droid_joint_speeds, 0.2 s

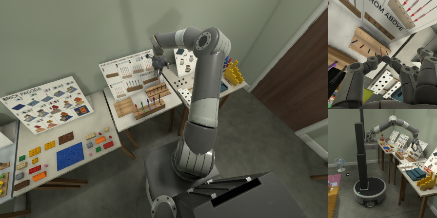R joints 36 54 46 81 -62 67 49, 727 -89 947, 10 -1 -99, 66 -74 8, 0, tips 0 -12 176, 30 100 174, 0 10 178, -30 101 173. Torso joints 786. Base. Head -20 58. Camera 5 133 1641, 50 -18 -85, -34 -94 0

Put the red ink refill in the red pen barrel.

[0.00, -0.01, 0.00, 0.01, 0.00, 0.00, 0.00, 1.00, 0.000, 0.000, 0.000, 0.000, 0.000, 0.000, 0.000, 0.000, 0.000, 0.000, 0.000, 0.000, 0.088, 0.000, 0.000, 0.00, 0.00, 0.00]
